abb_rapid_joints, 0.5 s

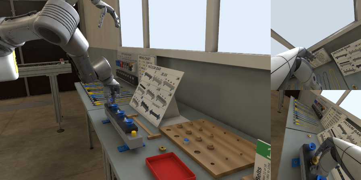R joints 60 87 -97 128 32 -24 51, 519 -309 96, 0 0 -100, 78 62 0, 21, tips 14 25 134, 16 77 136, 7 47 78, -11 43 69. L joints 110 37 -67 71 -102 89 -123, 674 -30 506, 0 0 -100, -100 0 0, 104, tips 9 10 133, 25 -112 135, 6 -113 135, -11 -113 131. Torso joints 768. Camera 85 -1242 415, 51 82 -24, 84 -54 -5
T_ROB_R: MoveAbsJ [60.3,86.9,-97.3,128.0,32.4,-23.6,50.8], vmax, fine, tool0;
T_ROB_R: g_MoveTo 21.0;
T_ROB_R: Set_thumb [14.3,24.8,134.0];
T_ROB_R: Set_index [16.1,77.4,135.9];
T_ROB_R: Set_middle [6.6,46.7,77.5];
T_ROB_R: Set_ring [-10.6,43.1,69.4];
T_ROB_L: MoveAbsJ [110.3,36.7,-67.4,70.6,-102.3,89.2,-122.8], vmax, fine, tool0;
T_ROB_L: g_MoveTo 103.7;
T_ROB_L: Set_thumb [8.8,9.9,133.1];
T_ROB_L: Set_index [24.9,-112.5,134.8];
T_ROB_L: Set_middle [6.5,-112.6,135.3];
T_ROB_L: Set_ring [-11.4,-113.2,131.3];
Set_torso [767.5];

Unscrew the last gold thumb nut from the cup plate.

T_ROB_R: MoveAbsJ [50.3,84.6,-86.9,131.9,20.1,-42.5,76.8], vmax, fine, tool0;
T_ROB_R: g_MoveTo 20.7;
T_ROB_R: Set_thumb [14.1,24.6,134.0];
T_ROB_R: Set_index [16.0,76.9,135.8];
T_ROB_R: Set_middle [6.6,46.6,80.0];
T_ROB_R: Set_ring [-10.6,43.4,70.6];
